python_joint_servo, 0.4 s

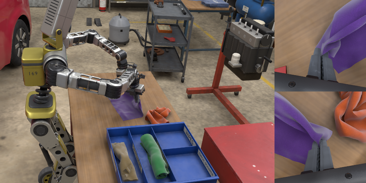R joints 83 26 -94 87 74 -70 15, 529 -68 114, 26 11 -96, 75 -65 12, 3. L joints 85 39 -96 96 75 -75 18, 502 166 113, 20 0 -98, -65 -75 -13, 2. Torso joints 434. Base. Camera 67 -1705 1130, 24 84 -49, 97 -23 7
right.servo_j([1.454, 0.452, -1.645, 1.524, 1.286, -1.220, 0.259])
right.gripper.move(0.003)
left.servo_j([1.485, 0.686, -1.684, 1.680, 1.311, -1.307, 0.316])
left.gripper.move(0.002)
torso.move(0.434)
base.move(0.000, 0.000, 0.000)

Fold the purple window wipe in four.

right.servo_j([1.419, 0.511, -1.652, 1.615, 1.255, -1.183, 0.282])
right.gripper.move(0.004)
left.servo_j([1.458, 0.701, -1.691, 1.754, 1.293, -1.318, 0.400])
left.gripper.move(0.001)
